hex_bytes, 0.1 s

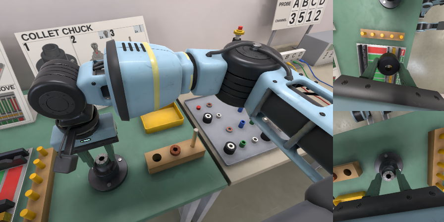R -160 355 197, 0 100 0, -94 0 -34, 39. L -367 250 110, 0 100 0, 20 0 -98, 52. Base. Camera 1233, 0 70 72, 100 0 0

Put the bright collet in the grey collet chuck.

7FE7E47B38008008009948008008008008008009C8800800800
